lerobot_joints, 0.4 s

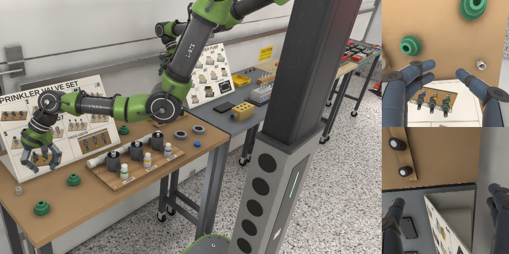R joints 0 49 27 0 -116 0, 643 -223 171, 0 0 -100, 100 0 0, 126, tips 0 -75 146, 12 74 147, -12 74 147. L joints 37 11 77 -26 -60 -133, 454 547 90, -2 -5 -100, 24 97 -6, 31, tips 0 25 145, 12 -23 146, -12 -24 146. Torso joints 840. Camera -433 893 792, 55 -67 -50, -73 -67 11
{"right_j1.pos": 0.3, "right_j2.pos": 49.0, "right_j3.pos": 27.1, "right_j4.pos": -0.2, "right_j5.pos": -116.1, "right_j6.pos": -0.3, "right_grip.pos": 100, "right_thumb_x.pos": 0.0, "right_thumb_y.pos": -74.8, "right_thumb_z.pos": 145.6, "right_index_x.pos": 11.5, "right_index_y.pos": 73.6, "right_index_z.pos": 146.7, "right_middle_x.pos": -11.5, "right_middle_y.pos": 73.6, "right_middle_z.pos": 146.7, "left_j1.pos": 37.1, "left_j2.pos": 10.7, "left_j3.pos": 76.8, "left_j4.pos": -25.8, "left_j5.pos": -60.0, "left_j6.pos": -133.5, "left_grip.pos": 25, "left_thumb_x.pos": 0.0, "left_thumb_y.pos": 24.8, "left_thumb_z.pos": 145.3, "left_index_x.pos": 11.5, "left_index_y.pos": -23.2, "left_index_z.pos": 146.0, "left_middle_x.pos": -11.5, "left_middle_y.pos": -24.0, "left_middle_z.pos": 146.4, "t1.pos": 840.2}

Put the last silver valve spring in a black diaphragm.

{"right_j1.pos": 0.3, "right_j2.pos": 49.0, "right_j3.pos": 27.2, "right_j4.pos": -0.2, "right_j5.pos": -116.2, "right_j6.pos": -0.3, "right_grip.pos": 100, "right_thumb_x.pos": 0.0, "right_thumb_y.pos": -74.8, "right_thumb_z.pos": 145.6, "right_index_x.pos": 11.5, "right_index_y.pos": 73.6, "right_index_z.pos": 146.8, "right_middle_x.pos": -11.5, "right_middle_y.pos": 73.6, "right_middle_z.pos": 146.8, "left_j1.pos": 41.1, "left_j2.pos": 22.4, "left_j3.pos": 55.7, "left_j4.pos": -27.0, "left_j5.pos": -49.5, "left_j6.pos": -132.5, "left_grip.pos": 25, "left_thumb_x.pos": 0.0, "left_thumb_y.pos": 24.8, "left_thumb_z.pos": 145.3, "left_index_x.pos": 11.5, "left_index_y.pos": -23.3, "left_index_z.pos": 146.0, "left_middle_x.pos": -11.5, "left_middle_y.pos": -24.1, "left_middle_z.pos": 146.3, "t1.pos": 840.2}
